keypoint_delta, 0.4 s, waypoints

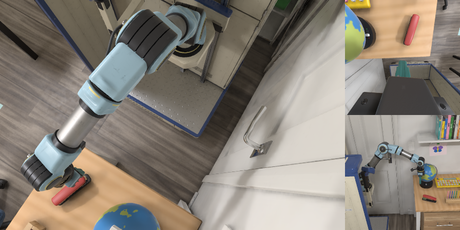R -287 871 20, 0 100 1, -78 0 63, 0. Camera 1818, 0 97 22, 100 0 0

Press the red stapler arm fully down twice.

R452575475497500497502500503
